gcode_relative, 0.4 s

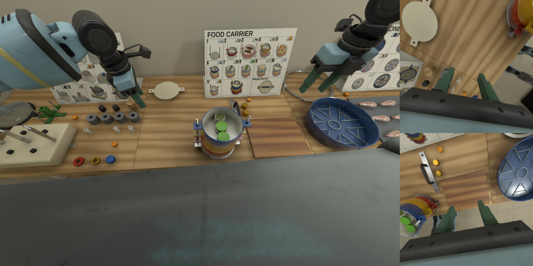R 446 -396 257, 0 0 -100, -4 -100 0, 52. L 520 170 196, 5 -9 -99, -97 -25 -2, 55. Base. Head -6 60. Camera 152 -7 550, 49 -5 -87, -10 -99 0

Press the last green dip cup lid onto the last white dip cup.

T2 G91 G1 X36.3 Y42.0 Z-13.8 A-2.3 B-0.1 C14.8 S54.8
